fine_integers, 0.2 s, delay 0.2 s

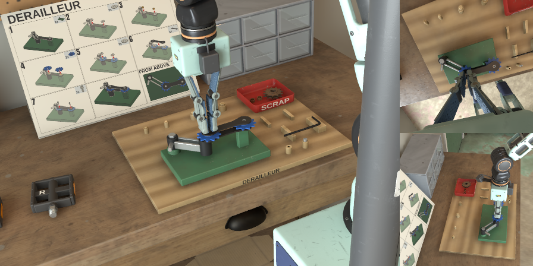R 439 117 993, 0 0 -100, -3 -100 0, 6. Base. Camera -425 452 1555, 79 -29 -53, -40 -91 -9
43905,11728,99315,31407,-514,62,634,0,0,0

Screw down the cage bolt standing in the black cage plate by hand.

43764,11713,99313,27625,-14938,12,0,-2,-11,-2
